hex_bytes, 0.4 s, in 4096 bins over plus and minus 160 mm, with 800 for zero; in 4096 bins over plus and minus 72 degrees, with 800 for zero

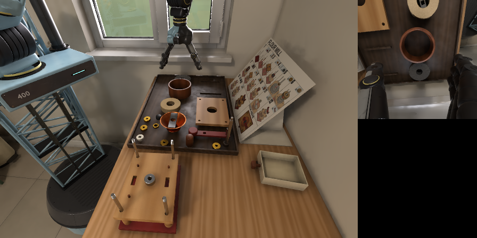R -1 357 820, 0 100 -1, -97 0 26, 152, tips 0 -93 176, 30 90 179, 0 90 178, -30 90 178. Camera 1364, -2 66 75, 100 3 0

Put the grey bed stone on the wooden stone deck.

47188AA377FA7FF73D000800800800800800800800800800800800800
